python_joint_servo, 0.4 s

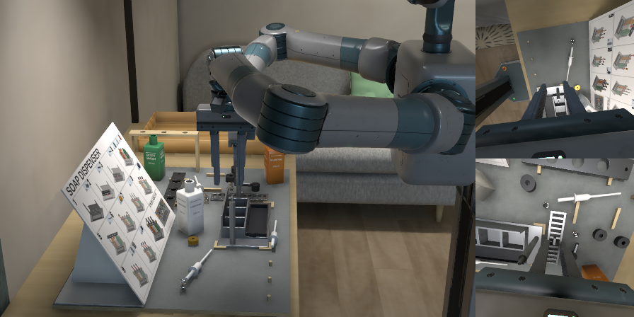R joints 93 39 -102 118 -92 80 -101, 524 -166 910, 0 0 -100, -1 -100 0, 26. L joints 107 44 -94 117 -76 91 -17, 522 202 1068, -1 0 -100, 100 0 -1, 40. Torso joints 702. Base. Camera 406 1586 1661, 6 -93 -37, -100 -7 -1
right.servo_j([1.630, 0.680, -1.786, 2.055, -1.614, 1.395, -1.757])
right.gripper.move(0.026)
left.servo_j([1.868, 0.768, -1.641, 2.039, -1.318, 1.594, -0.303])
left.gripper.move(0.040)
torso.move(0.702)
base.move(0.000, 0.000, 0.000)

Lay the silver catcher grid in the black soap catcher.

right.servo_j([1.584, 0.674, -1.828, 2.045, -1.685, 1.344, -1.747])
left.servo_j([1.872, 0.767, -1.639, 2.037, -1.312, 1.598, -0.304])
torso.move(0.699)
